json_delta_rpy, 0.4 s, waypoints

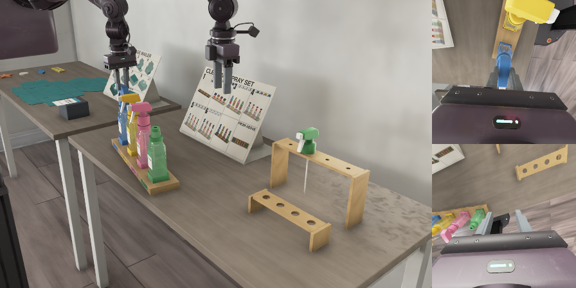R 475 -347 364, -1 0 -100, -27 -96 0, 50. L 452 208 250, 0 0 -100, -100 2 0, 23. Base. Camera -250 -1205 679, 58 71 -40, 77 -63 0

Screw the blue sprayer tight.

{"right": {"position": {"x": 0.2, "y": 0.0, "z": -0.1}}, "left": {"position": {"x": 0.4, "y": -0.9, "z": -0.8}, "rotation": {"roll": 0.0, "pitch": 0.1, "yaw": -46.9}, "grip": 0.00}, "base": {"forward": 0.0, "left": -0.3, "turn_left": 0.0}}
